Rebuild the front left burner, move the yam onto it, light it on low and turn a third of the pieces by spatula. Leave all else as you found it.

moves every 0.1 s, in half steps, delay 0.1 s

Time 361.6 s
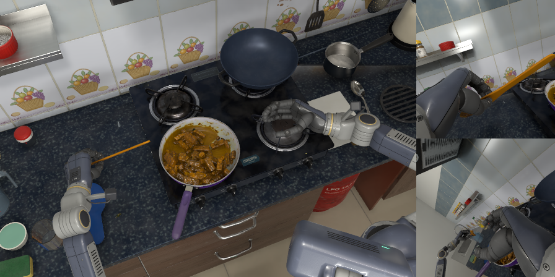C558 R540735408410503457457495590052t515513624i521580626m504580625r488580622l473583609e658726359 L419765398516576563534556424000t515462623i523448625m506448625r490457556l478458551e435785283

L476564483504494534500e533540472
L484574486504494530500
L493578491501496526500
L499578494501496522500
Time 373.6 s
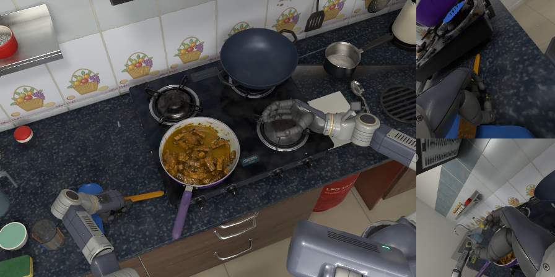C558 R540735408410503457457495590052t515513624i521580626m504580625r488580622l473583609e658726359 L420837387500600500418500443016t517475606i517432607m506457573r490460565l479461558e441781313

L502508498
hold
hold
hold
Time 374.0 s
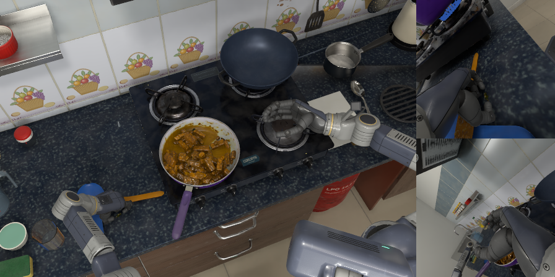C558 R540735408410503457457495590052t515513624i521580626m504580625r488580622l473583609e658726359 L420839387500600500418500443018t517476607i517430608m506457575r490460566l479461560e441781314

hold
L500500498
L500502500
hold
L500500498
L500502498
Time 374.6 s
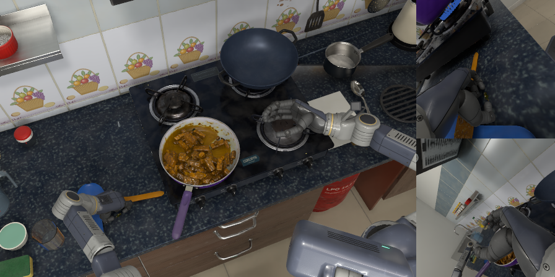C558 R540735408410503457457495590052t515513624i521580626m504580625r488580622l473583609e658726359 L420839387500600500418500443018t517476607i517430608m506457575r490460566l479461560e441781315

hold
L502502498
Li499499500
hold
Lt500500499
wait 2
Lt500495500i500504501
hold
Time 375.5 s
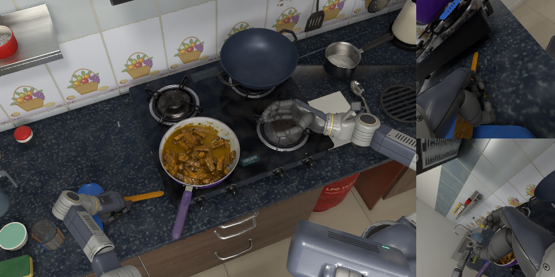C558 R540735408410503457457495590052t515513624i521580626m504580625r488580622l473583609e658726359 L420839387500600500418500443017t517476606i517430607m506457575r490460566l479461560e441781315

Li500504501
L499502496i501505500
Lt501499500i501505500
Lt501498500i501505500
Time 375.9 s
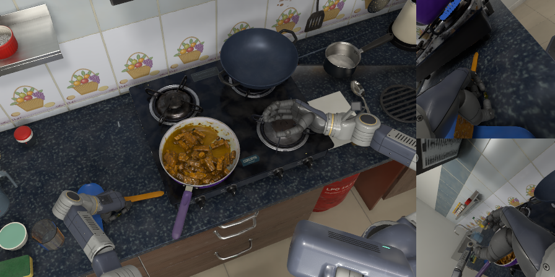C558 R540735408410503457457495590052t515513624i521580626m504580625r488580622l473583609e658726359 L420839388500600500418500443010t517471606i518436607m506457574r490460566l479461560e441781315

Lt500497500i500504500
Li500504501
Lt500497500i500504501
Lt500497500i500504500
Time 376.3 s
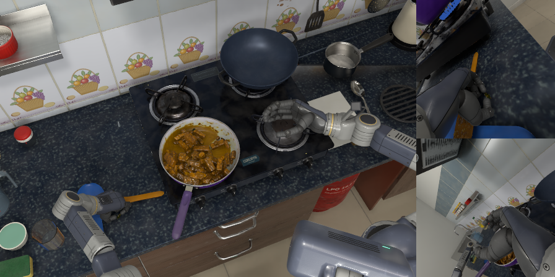C558 R540735408410503457457495590052t515513624i521580626m504580625r488580622l473583609e658726359 L420839387500600500418500443005t517468606i518440607m506457574r490460566l479461560e441781315

Lt500497500i500505500
Lt500497500i501505500
L499500496t500497500
Lt500497500i500504500
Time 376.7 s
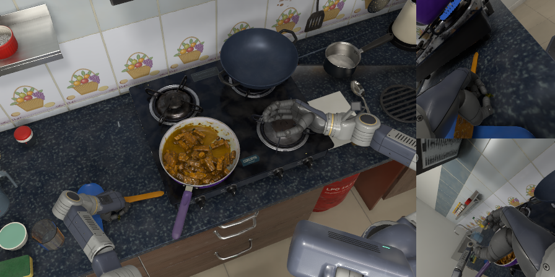C558 R540735408410503457457495590052t515513624i521580626m504580625r488580622l473583609e658726359 L420839388500600500418500443000t517465606i519445607m506457574r490460566l479461560e441781315

Lt500497500i500504500
Lt500497500
Lt500496500
Lt500496500i500501500
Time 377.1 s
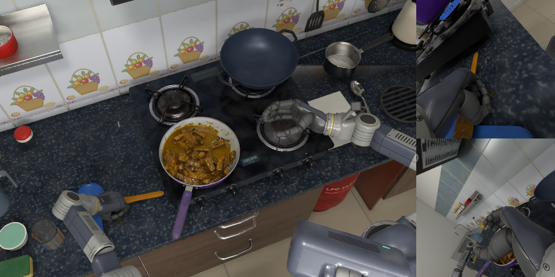C558 R540735408410503457457495590052t515513624i521580626m504580625r488580622l473583609e658726359 L420839387500600500418500443000t517462607i519448608m506457574r490460566l479461560e441781315

Lt500500499
L500502498t501498498i501503499m500500499r500500499l500500499
Lt501496498i501505498m500500497r500500497l501500497
hold
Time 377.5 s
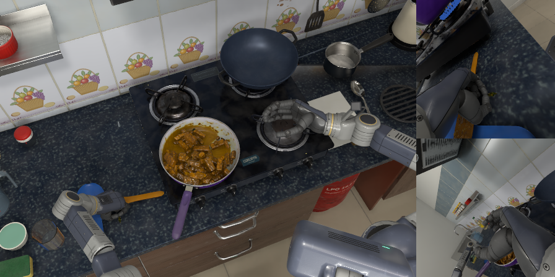C558 R540735408410503457457495590052t515513624i521580626m504580625r488580622l473583609e658726359 L420839387500600500418500443000t518461606i520449607m506457574r490460566l479461559e441781315

Lm500500497r500500497l501500497
Lm500500497r500500497l500500497
Lt500496498m500500497r500500497
L500498498t500498498i500502498r500500499
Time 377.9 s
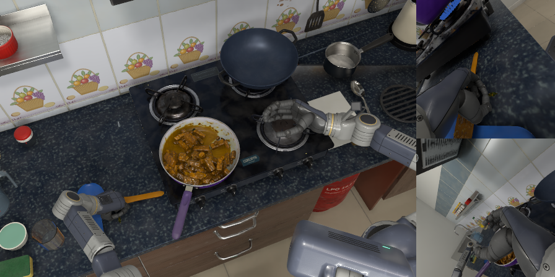C558 R540735408410503457457495590052t515513624i521580626m504580625r488580622l473583609e658726359 L420839387500600500418500443000t518460606i520449607m506457570r490460562l479461555e441780315

L499494496t500503501i499495500m500500502r500500502l501500502
L499492496t500509500i498488500m500499503l500500503
L502492498t500511502i498487501m500499504r500500502
L502492498500504500500m500500502r500500502l500500502
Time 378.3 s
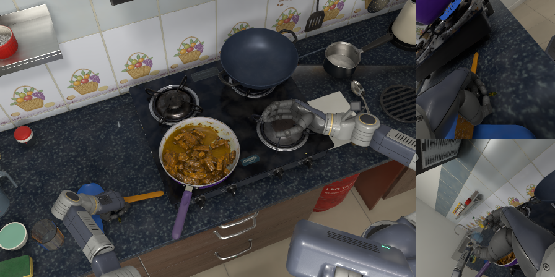C558 R540735408410503457457495590052t515513624i521580626m504580625r488580622l473583609e658726359 L420839387500600500418500443001t517465607i518442607m506456571r490460563l479461557e441781314

L503494494500512500500t500504499m500500502r500500502l500500502
L505498491502520500500t500501499r500500502
L505500489502526500500m500500501
L506498487500530500500
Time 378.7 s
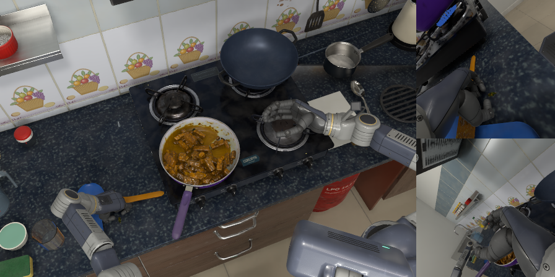C558 R540735408410503457457495590052t515513624i521580626m504580625r488580622l473583609e658726359 L420838386500600500412500452010t517471606i517435608m506456573r490460565l478461559e441779316

L506498485500532500500
L507500489500524500500
L505504493500514500500
hold
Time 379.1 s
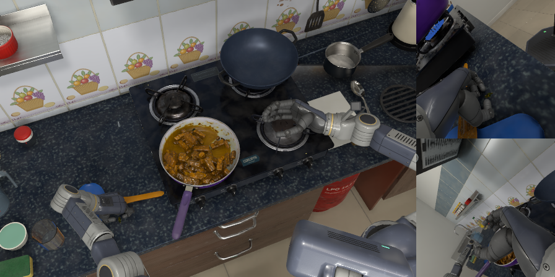C558 R540735408410503457457495590052t515513624i521580626m504580625r488580622l473583609e658726359 L421838384500600500405500470010t517471607i517435608m506456574r490460565l478461559e442774322

L501500496
hold
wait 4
L503498496
hold
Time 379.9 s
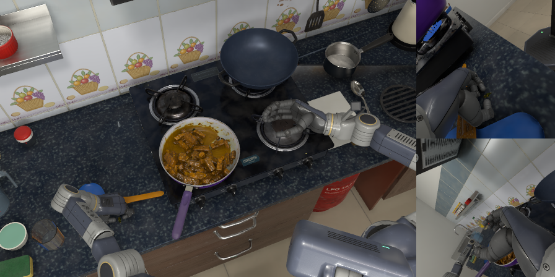C558 R540735408410503457457495590052t515513624i521580626m504580625r488580622l473583609e658726359 L421839384500600500404500472010t517471607i517435608m506456574r490460566l478461559e442773324

hold
hold
L504500498499500496500
L503500496501500492500
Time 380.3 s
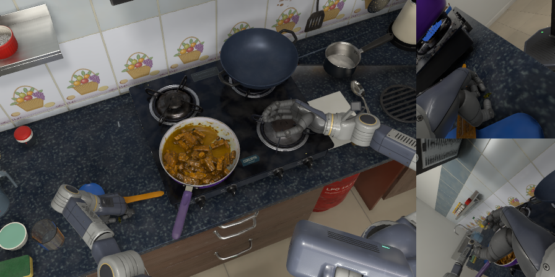C558 R540735408410503457457495590052t515513624i521580626m504580625r488580622l473583609e658726359 L421839384501600500404501471010t517471607i517435608m506456574r490460566l478461559e442773323

L503498496503500494500
hold
hold
Lt500496500i500505500
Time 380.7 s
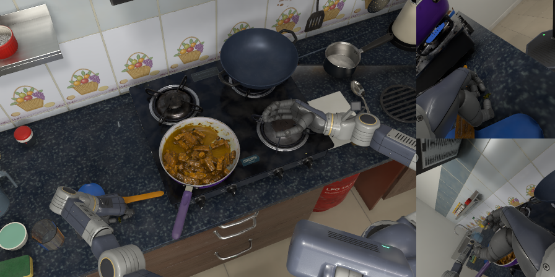C558 R540735408410503457457495590052t515513624i521580626m504580625r488580622l473583609e658726359 L422839384504600501404505472010t517471607i517435608m506456574r490460566l478461559e443771326

Lt500495500i501505500
Li501505500
Li501505500
Lt500498500i500505500
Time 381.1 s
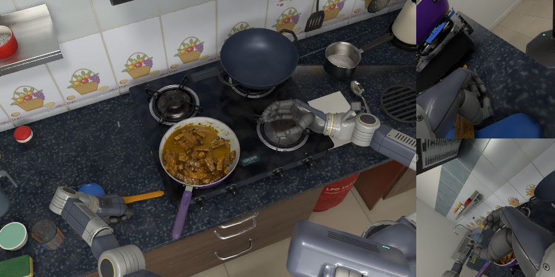C558 R540735408410503457457495590052t515513624i521580626m504580625r488580622l473583609e658726359 L422839384504600501404505472003t517467607i518440608m506456574r490460566l478461559e443771326

Li500505500
Lt500497500i500505500
Lt500497500i501505500
L503500496t500501499i500501499
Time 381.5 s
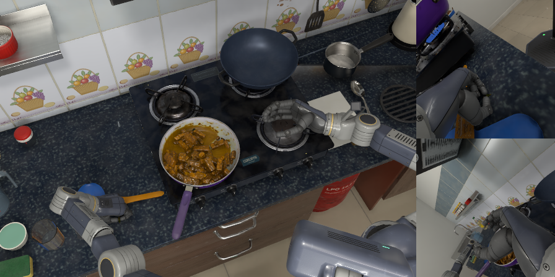C558 R540735408410503457457495590052t515513624i521580626m504580625r488580622l473583609e658726359 L422839384504600501404505472000t517465607i519445609m506456574r490460566l478461559e443771326

Lt501498497i501503497m500500499r500499499
Lt501497497i501504497m500500497r500500497l501500497
Lt501496498
Lm500500497r500500497
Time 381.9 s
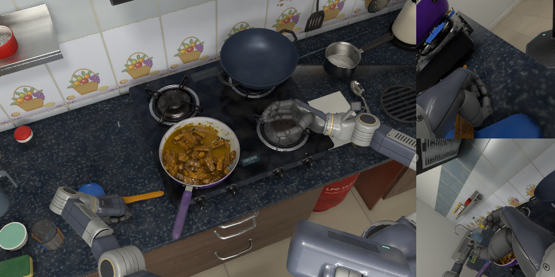C558 R540735408410503457457495590052t515513624i521580626m504580625r488580622l473583609e658726359 L422839384504600501404504472000t518465606i519446608m506456572r490460564l479461558e443771325

L503500496m500500497r500500497l501500498
Lm500500497l500499498
Lm500500497r500500497l500500498
L501502496
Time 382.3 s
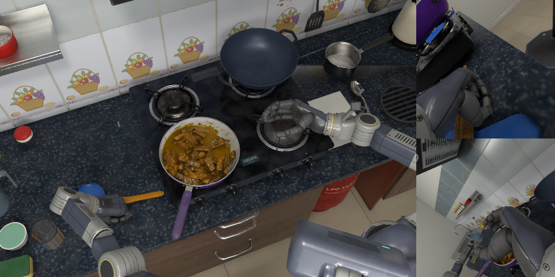C558 R540735408410503457457495590052t515513624i521580626m504580625r488580622l473583609e658726359 L422839384504600501404504472000t518465606i519446608m507456568r490460560l479460555e442772325

Lm500500497r500499498l500499498
hold
L502500498
Lr499499499l500499499
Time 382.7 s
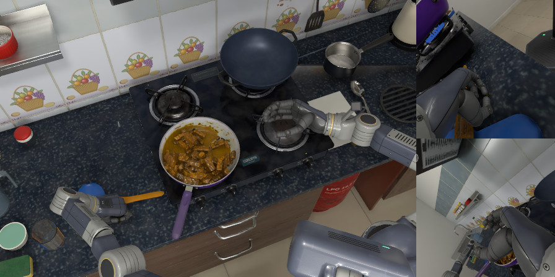C558 R540735408410503457457495590052t515513624i521580626m504580625r488580622l473583609e658726359 L422839384504600501404505472000t518465606i519446608m507456565r490459558l479460553e443771326

hold
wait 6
L502492498
L501484496
L499480496
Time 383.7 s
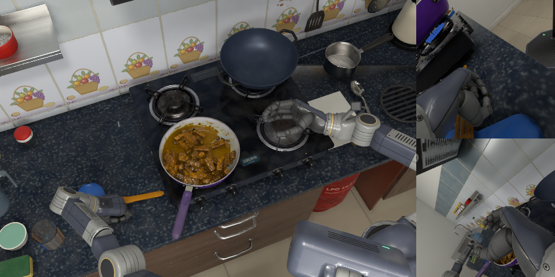C558 R540735408410503457457495590052t515513624i521580626m504580625r488580622l473583609e658726359 L422839384504600501404504472000t518465606i519446608m507456565r490459557l478459552e443771325

L499480496
L502478498
L502480500500498500500
L501480504500486500500
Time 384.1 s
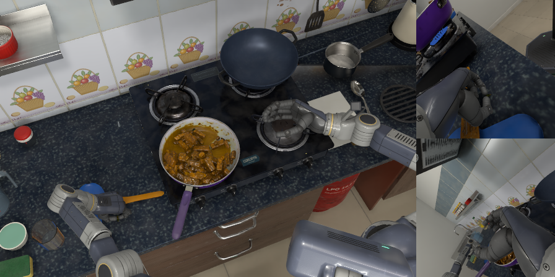C558 R540735408410503457457495590052t515513624i521580626m504580625r488580622l473583609e658726359 L422835384504600501404504472000t518465606i519446608m507456565r490459557l478459552e441772323

L497478510500472500500
L496482513500466498500
L494488513502464498500
L494496513502464500500
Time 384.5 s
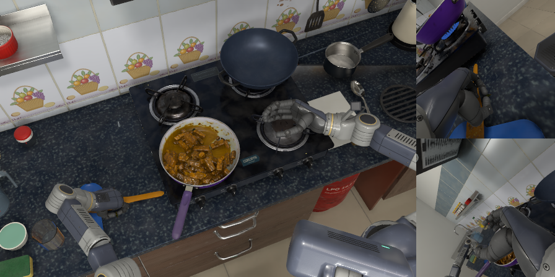C558 R540735408410503457457495590052t515513624i521580626m504580625r488580622l473583609e658726359 L421831386504600502410505456000t518465606i519446608m507456565r490459557l478459552e440776318

L494498513500466500500
L494498513500466500500
L494498513500466500500
L496498513500466500500
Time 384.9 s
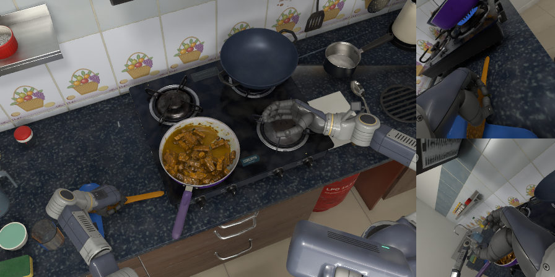C558 R540735408410503457457495590052t515513624i521580626m504580625r488580622l473583609e658726359 L419830389504600503425505434000t518465606i519446608m507456565r490459557l478459552e441782312

L496498515500464502500
L494498515502464502500e503518479
L494498513502466500500
L494500513500466500500
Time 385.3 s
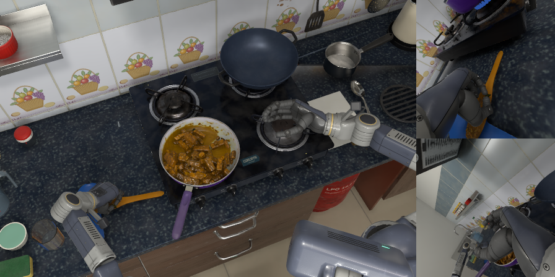C558 R540735408410503457457495590052t515513624i521580626m504580625r488580622l473583609e658726359 L418830393503600504446505416000t518465606i519446608m507456565r490459557l478459552e442786308

L492500515500466500500
L492500515500466500500
L492500513500466502500
L494502513500466502500
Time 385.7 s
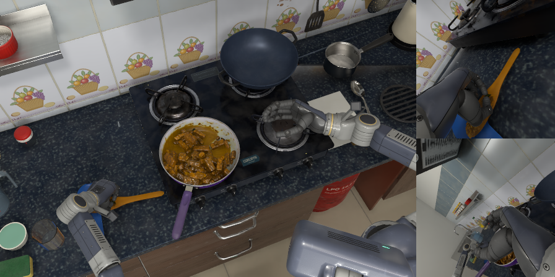C558 R540735408410503457457495590052t515513624i521580626m504580625r488580622l473583609e658726359 L416830396502600504469505405000t518465606i519446608m507456565r490459557l478459552e444790306

L493504511502470500500
L497508506502482500500
L500512500500492500500
L500508498
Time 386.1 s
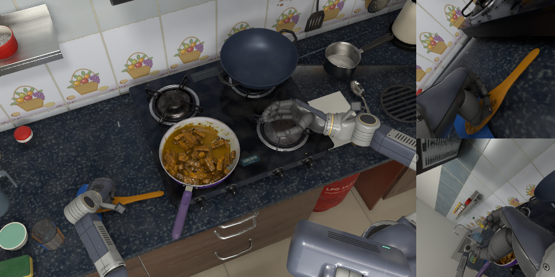C558 R540735408410503457457495590052t515513624i521580626m504580625r488580622l473583609e658726359 L414832399501600505490505401000t518465606i519446608m507456565r490459557l478459552e446793304

hold
L502500498
hold
hold
L502502498
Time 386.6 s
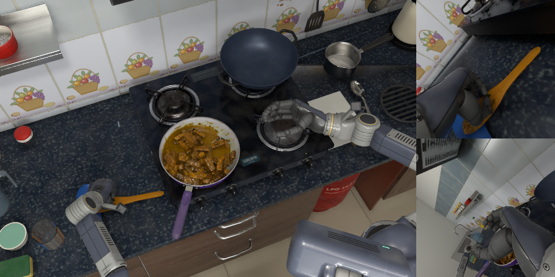C558 R540735408410503457457495590052t515513624i521580626m504580625r488580622l473583609e658726359 L414833399501600505491505401000t518465606i519446608m507456565r490459557l478459552e446793304

L502504498
L502506498
L501504496
L499502496
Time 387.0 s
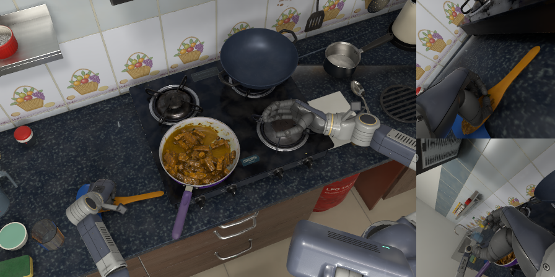C558 R540735408410503457457495590052t515513624i521580626m504580625r488580622l473583609e658726359 L414834399501600505491505401000t518465606i519446608m507456565r490459557l478459552e446793304

L500500498
hold
hold
hold
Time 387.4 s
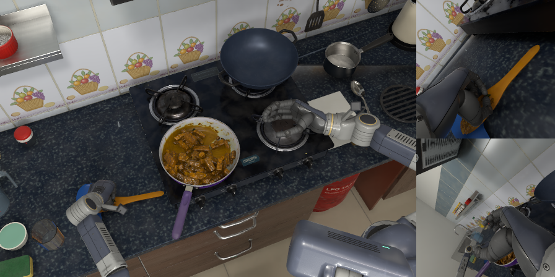C558 R540735408410503457457495590052t515513624i521580626m504580625r488580622l473583609e658726359 L414834399501600505491505401000t518465606i519446608m507456565r490459557l478459552e447793304

hold
hold
L500498498
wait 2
L500500498t500497499i500503499r500499500
Lt500499500i500501500
Lt500501500i500499500r500501500
Lt500502500i500497500r500501500
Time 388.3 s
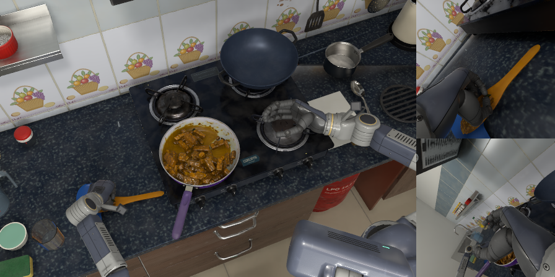C558 R540735408410503457457495590052t515513624i521580626m504580625r488580622l473583609e658726359 L414835399501600505491505401000t518465606i519446608m507456565r490458557l478459552e446793304

Lt500504500i500496500
Lt500509500i499488500m500500504r500500502l500501502
Li498489499m500500506r500502503l500501503
Lt499504500m500500506r500501506
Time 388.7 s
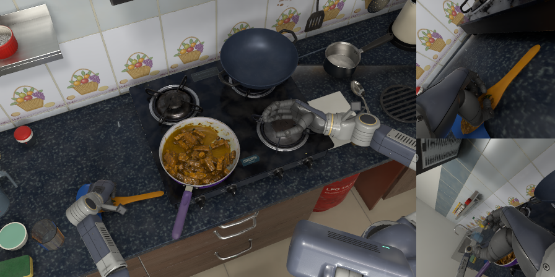C558 R540735408410503457457495590052t515513624i521580626m504580625r488580622l473583609e658726359 L414834399501600505491505401010t518472606i519438608m507456567r490459559l478459553e446793304

Lm500500505l501502503
Lt500499500i500499500l501502503
Lm500500502r500500502l501501503
Lr500500502
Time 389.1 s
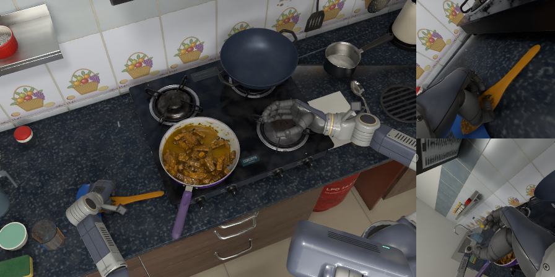C558 R540735408410503457457495590052t515513624i521580626m504580625r488580622l473583609e658726359 L414834399501600505491505401014t517474606i517433607m507456573r490460564l479462557e446793304

Lm500500501l500500502
Lr500499501
L502496498l500500501
L502490498
L500482498
L501468496
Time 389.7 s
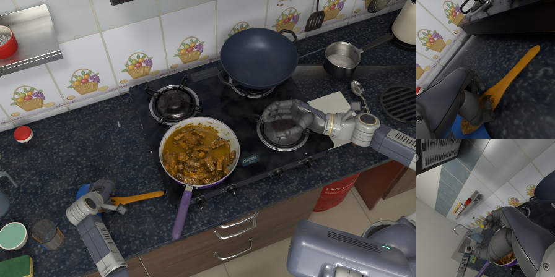C558 R540735408410503457457495590052t515513624i521580626m504580625r488580622l473583609e658726359 L414834399501600505491505401014t517473606i517433607m507456574r490460566l479461559e446793304

L503456494
L504442485
L505436479
L505444479e484488488
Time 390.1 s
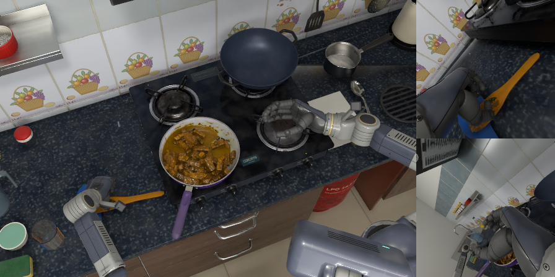C558 R540735408410503457457495590052t515513624i521580626m504580625r488580622l473583609e658726359 L415825398501600505491505401014t517473606i517433607m507456574r490460566l479461559e445792303

L506458485
L505476491
hold
hold
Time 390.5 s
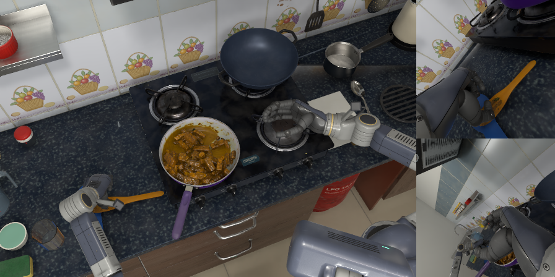C558 R540735408410503457457495590052t515513624i521580626m504580625r488580622l473583609e658726359 L416816395501600505491505401014t517473606i517433607m507456574r490460566l479461559e443791301

hold
L505474489500498498500t499505500i499496500
L509448479499494494500t498512502i498487502
L510424470499490490500t497515510i498480514
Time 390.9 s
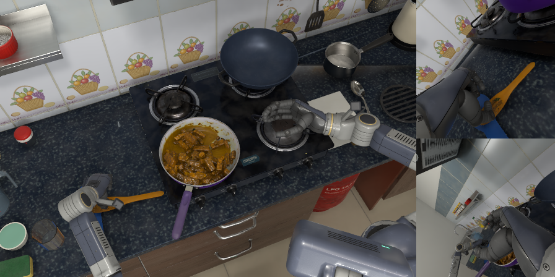C558 R540735408410503457457496590052t515513624i521580626m504580625r488580622l473583609e658726359 L417812393502600505492505400017t517476606i517430608m507456574r490460566l479461559e442790301

L514412466500490488500t499519516i499478517
L511404464500490488500t501522515i500482513
L511406462498488488500t501517508
L517408459498488486500t500510502i500494501e475468495
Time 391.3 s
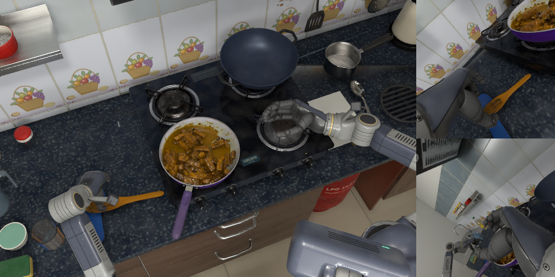C558 R540735408410503457457495590052t515513624i521580626m504580625r488580622l473583609e658726359 L419793386510599505500505400057t516501624i515403625m507456574r490460566l479461559e439787299

L524412454498488486500e477470493
L536418451498488486500t499501500e483478492
L548426447498490486500
L557436444498490486500e487486479
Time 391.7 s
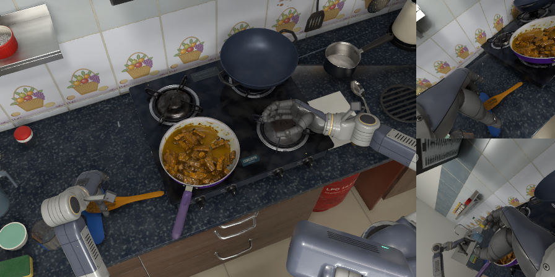C558 R540735408410503457457495590052t515513624i521580626m504580625r488580622l473583609e658726359 L427772375520598506511504401064t515507624i515401626m507456574r490460566l479461559e434781297

L565446441500488486500e482482458
L571458438500488488500e478474438
L573464438498490488500e477466430
L575464438498492486500e477458428
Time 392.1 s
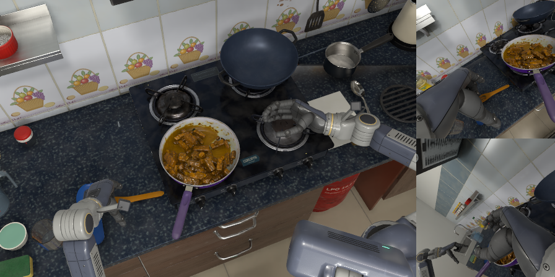C558 R540735408410503457457495590052t515513624i521580626m504580625r488580622l473583609e658726359 L441763364527596508520503402063t515507625i515401626m507456574r490460566l479461559e431778289

L575464440498492486500e481452428
L566468449498492488500e486454441
L551476461499494490500e494470467
L530488480
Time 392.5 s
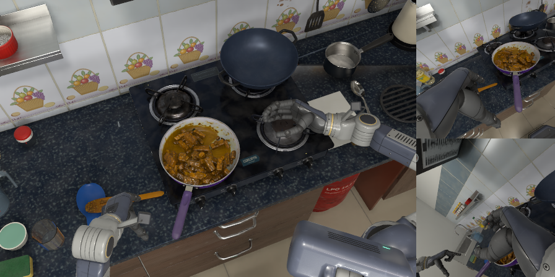C558 R540735408410503457457495590052t515513624i521580626m504580625r488580622l473583609e658726359 L455756352534594509526500403064t515507624i515401626m507456574r490460566l479461559e427768274

hold
L502498498500500498500
L500498498
hold
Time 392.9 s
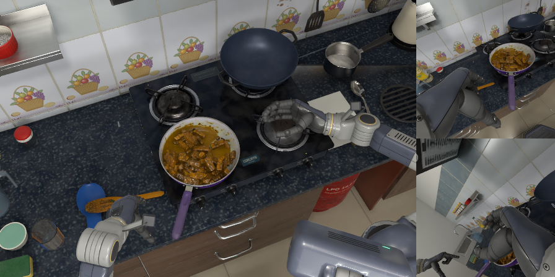C558 R540735408410503457457496590052t515513624i521580626m504580625r488580622l473583609e658726359 L458755351536593509527499404063t515507624i515401626m507456574r490460566l479461559e427766273

hold
hold
hold
hold
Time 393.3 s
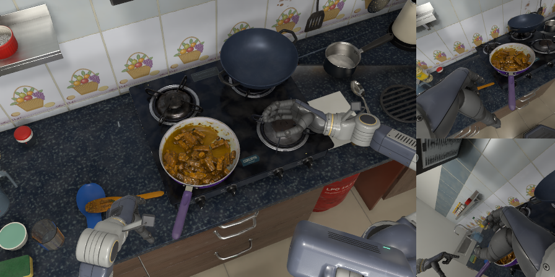C558 R540735408410503457457495590052t515513624i521580626m504580625r488580622l473583609e658726359 L458755351536593509527499404063t515507624i515401626m507456574r490460566l479461559e427766273

hold
hold
hold
hold
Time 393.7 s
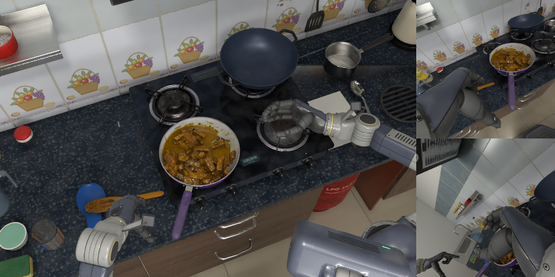C558 R540735408410503457457495590052t515513624i521580626m504580625r488580622l473583609e658726359 L458755351536593509527499404064t515507624i515401626m507456574r490460566l479461559e427766273

hold
